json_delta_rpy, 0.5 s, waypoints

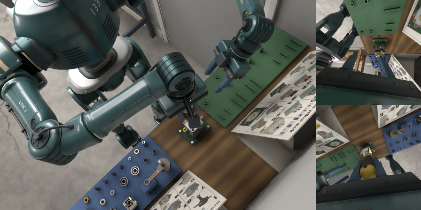R 459 50 241, 1 1 -100, -20 -98 -1, 33. L 416 198 160, -22 -54 -81, 93 -38 0, 60. Base. Camera 692 -94 888, -42 14 -89, 66 72 -20

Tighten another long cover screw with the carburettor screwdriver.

{"right": {"position": {"x": -2.4, "y": -0.2, "z": -4.9}, "rotation": {"roll": -0.5, "pitch": 0.6, "yaw": -59.9}, "grip": 0.00}, "left": {"position": {"x": 0.4, "y": -0.1, "z": -0.2}}, "base": {"forward": -0.1, "left": 0.1, "turn_left": 0.0}}
